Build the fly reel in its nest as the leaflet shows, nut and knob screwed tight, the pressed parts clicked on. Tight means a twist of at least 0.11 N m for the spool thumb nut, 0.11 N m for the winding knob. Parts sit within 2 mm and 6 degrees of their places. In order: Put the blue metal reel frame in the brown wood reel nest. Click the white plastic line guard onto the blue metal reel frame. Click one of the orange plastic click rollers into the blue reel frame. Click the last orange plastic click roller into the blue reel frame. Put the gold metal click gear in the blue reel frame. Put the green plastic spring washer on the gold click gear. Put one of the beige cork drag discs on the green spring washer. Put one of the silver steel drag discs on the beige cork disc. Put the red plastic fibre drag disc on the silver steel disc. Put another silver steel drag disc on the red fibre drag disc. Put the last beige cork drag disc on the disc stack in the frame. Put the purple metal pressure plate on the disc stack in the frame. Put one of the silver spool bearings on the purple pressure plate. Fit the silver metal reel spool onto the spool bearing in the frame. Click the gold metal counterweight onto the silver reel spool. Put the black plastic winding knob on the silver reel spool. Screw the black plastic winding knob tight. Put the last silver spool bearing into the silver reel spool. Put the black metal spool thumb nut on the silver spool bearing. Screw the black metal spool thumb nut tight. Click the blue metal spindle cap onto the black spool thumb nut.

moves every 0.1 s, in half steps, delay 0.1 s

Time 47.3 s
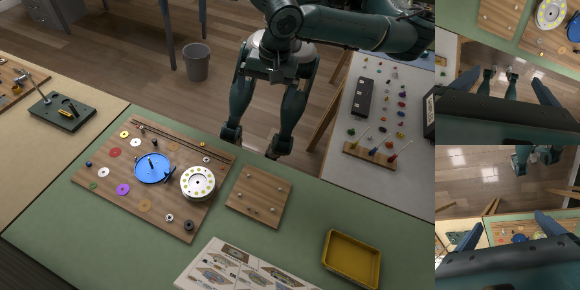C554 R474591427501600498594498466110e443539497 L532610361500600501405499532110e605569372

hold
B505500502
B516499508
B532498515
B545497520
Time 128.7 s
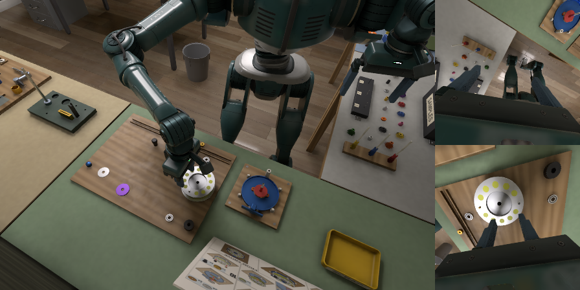C554 R470657335497600499453498412047e436595397 L598604360499600501402499520110e670569369

R360502518
R360502518
R364502517
R367502517
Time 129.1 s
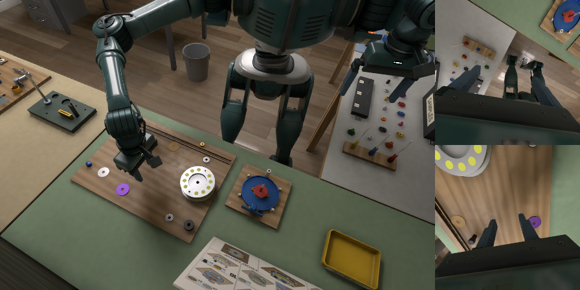C554 R440658339498600499453498412047e428592409 L598604360499600501402499520110e670569369

R373504518
R383508514
R409512510
R438514508
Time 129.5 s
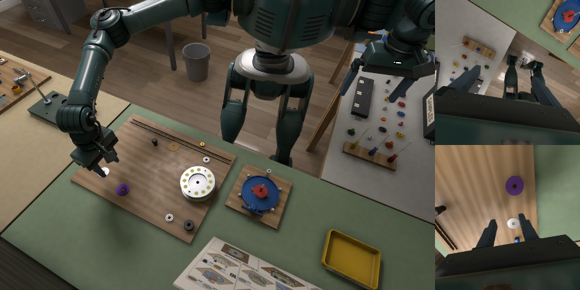C554 R415659342498600499453498412047e427591413 L598604360499600501402499520110e670569369

R470512505
R490506501
hold
R500500500
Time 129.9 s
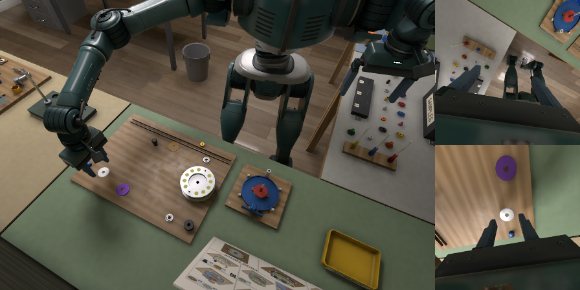C554 R411661342497600499453498412047e427591412 L598604360499600501402499520110e670569369

hold
R498510501500502500503
R500528503
R500538503500500500497
R500536500
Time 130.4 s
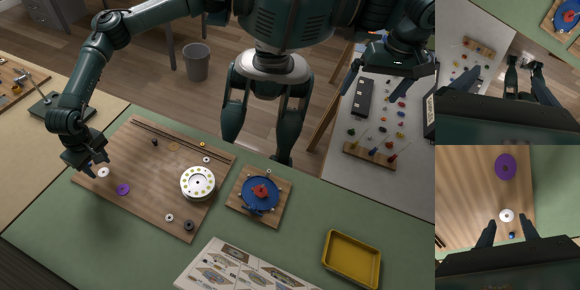C554 R411665343497600499453498412050e427593412 L598604360499600501402499520110e670569369

R500524500
hold
R500502500
hold
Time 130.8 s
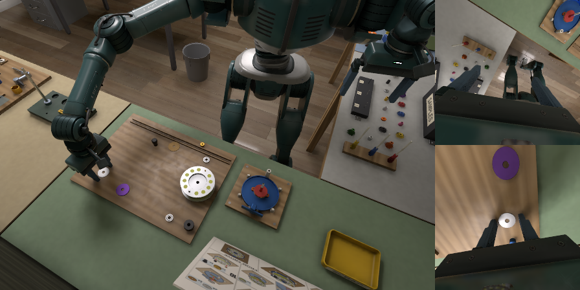C554 R411669343497600499453498412046e428594412 L598604360499600501402499520110e670569369

hold
hold
hold
R500500500500500500477
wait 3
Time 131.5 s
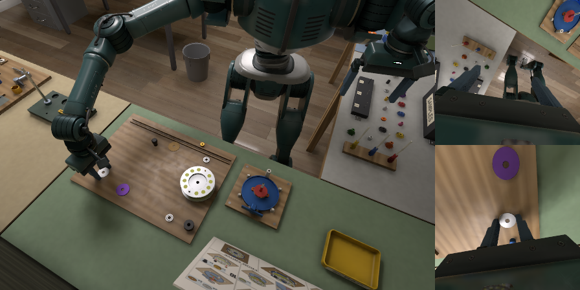C554 R411669343497600499453498412034e428594412 L598604360499600501402499520110e670569369

hold
hold
R511490498
R529470496
R557460493
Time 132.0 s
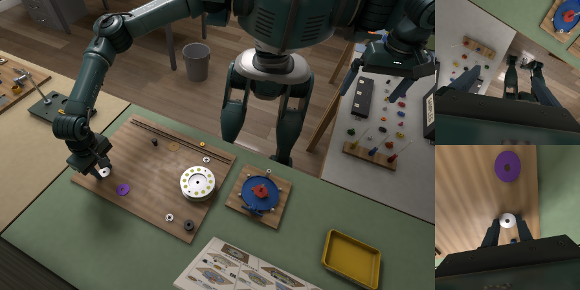C554 R414666342497600499453498412034e427593412 L598604360499600501402499520110e670569369

R593464488e497484497
R617474483
R630480482
R635484481
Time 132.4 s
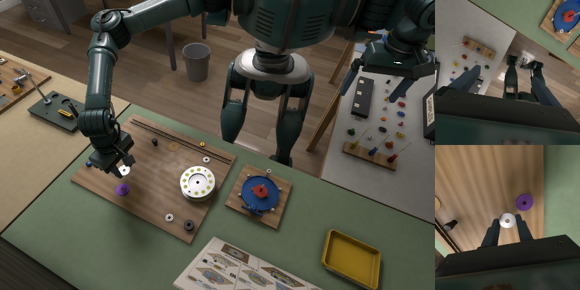C554 R437660339497600499453497412034e428592410 L598604360499600501402499520110e670568369

R636484483
R637482482
R636482480
R638482479
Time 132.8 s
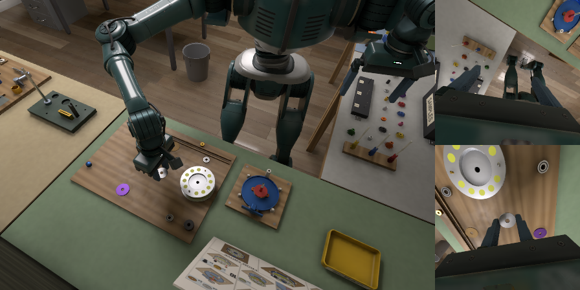C554 R467656335497600499453498412034e434594399 L598604360500600501402499520110e670568369

R636482480
R635482481
R633482483
R632480481
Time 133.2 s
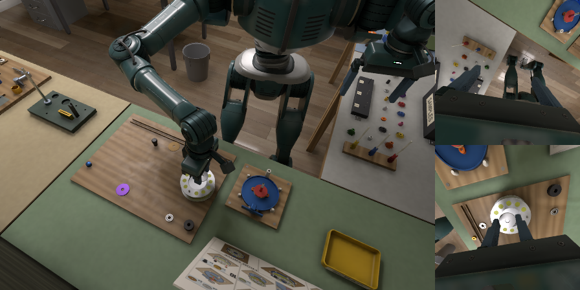C554 R497652331497600499453498412034e448596384 L598604360500600501402499520110e670568369

R633482480
R626486481
R616490481
R592496487
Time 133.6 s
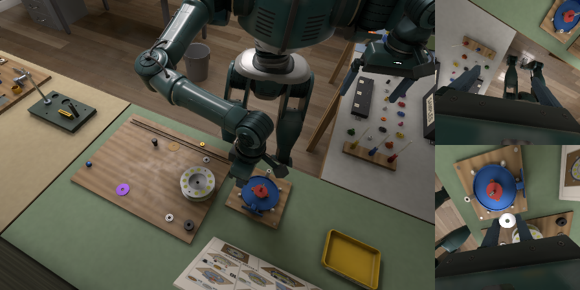C554 R524649327497600499453498412034e468596371 L598604360500600501402499520110e670568369

R560506493
R533510495
R511508498
hold
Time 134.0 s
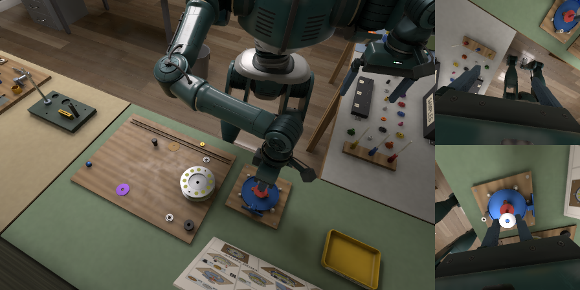C554 R533650326497600499453498412034e476596369 L598604360499600501402499520110e670568369

R498500501
hold
hold
R501502502
R500508503
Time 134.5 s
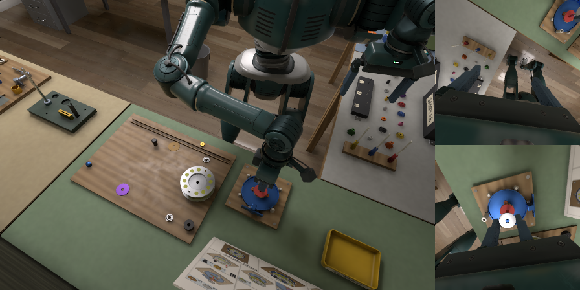C554 R533650326497600499453498412034e475596369 L598604360499600501402499520110e670568369

R498514501
R500522500
R500532500
R500540500
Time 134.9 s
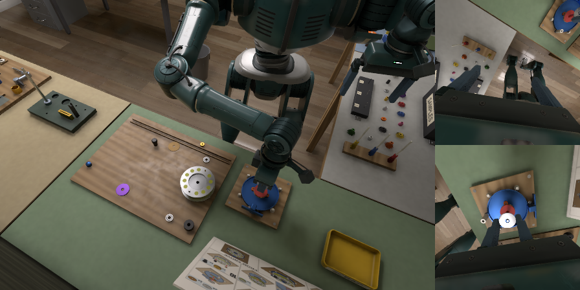C554 R533654326497600499453498412034e476598369 L598604360499600501402499520110e670568369

R500542500
R502534499
R502524499
R500514500
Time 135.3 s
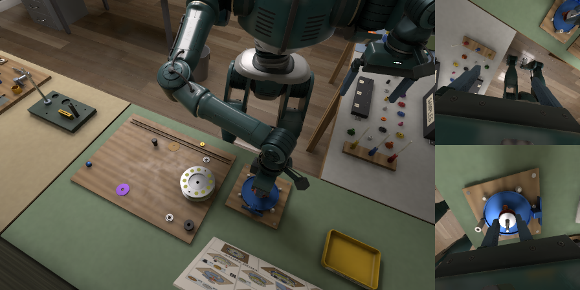C554 R533662326497600499453498412034e477602370 L598604360499600501402499520110e670568369

hold
hold
hold
hold
R500502500500500500516
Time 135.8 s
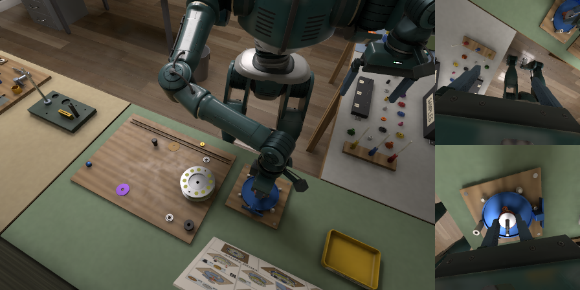C554 R533663326497600499453498412034e477602370 L598604360499600501402499520110e670568369

hold
hold
hold
R494490505
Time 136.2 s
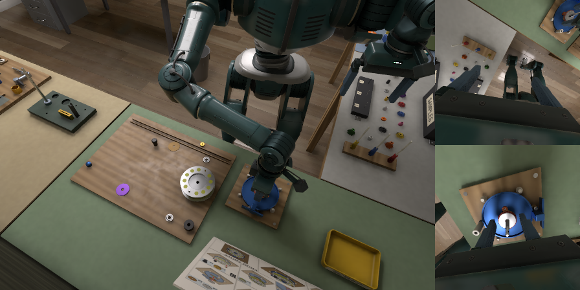C554 R533663326497600499453498412050e477602370 L598604360499600501402499520110e670568369

R482472513500502500500
R458466525500512500500
R432474543500524500500
R411486556500536500500
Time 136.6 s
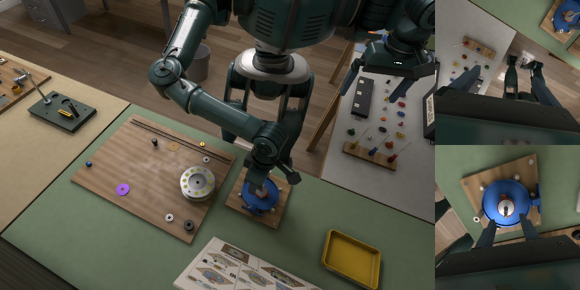C554 R525658332497600499445497417050e466600374 L598604360499600501402499520110e670568369

R399494561500546500500
R393498563503556500500
R392500567503564500500
R393502566500570500500
